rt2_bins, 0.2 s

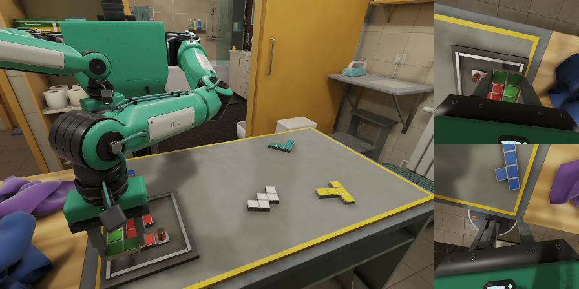R 343 -59 122, 0 0 -100, 44 -90 0, 40. L 733 -25 83, 0 0 -100, 5 -100 0, 54. Camera 1032 50 427, -83 29 -48, 33 95 1

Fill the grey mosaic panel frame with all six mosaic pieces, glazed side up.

0 128 129 128 128 128 128 162 128 130 128 128 128 128 153
